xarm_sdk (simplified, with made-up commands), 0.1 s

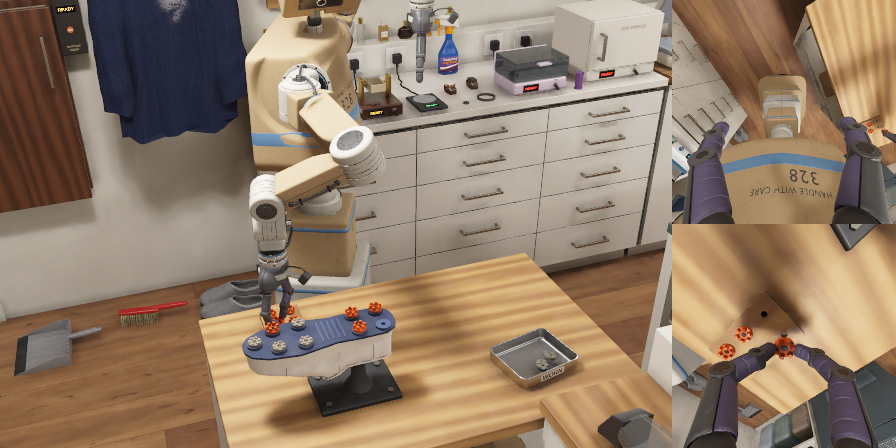R 0 -558 874, 0 0 -100, -35 -94 0, 18, tips 0 -17 145, 0 18 146. L 283 -28 1268, 0 0 -100, 0 -100 0, 126, tips 0 75 146, 0 -74 147. Base. Camera 361 -1873 1880, -14 86 -50, 99 14 -4
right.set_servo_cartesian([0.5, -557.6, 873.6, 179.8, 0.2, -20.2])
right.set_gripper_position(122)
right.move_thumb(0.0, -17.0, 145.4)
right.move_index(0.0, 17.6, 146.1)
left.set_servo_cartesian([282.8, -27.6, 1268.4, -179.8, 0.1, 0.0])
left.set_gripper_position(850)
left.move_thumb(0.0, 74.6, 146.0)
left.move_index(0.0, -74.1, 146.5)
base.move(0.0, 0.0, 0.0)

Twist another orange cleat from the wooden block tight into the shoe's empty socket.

right.set_servo_cartesian([11.2, -558.7, 910.5, 180.0, 0.0, -17.3])
right.set_gripper_position(23)
right.move_thumb(0.0, 1.1, 137.8)
right.move_index(0.0, -9.8, 133.4)
left.set_servo_cartesian([282.8, -27.3, 1268.2, -179.9, 0.1, 0.0])
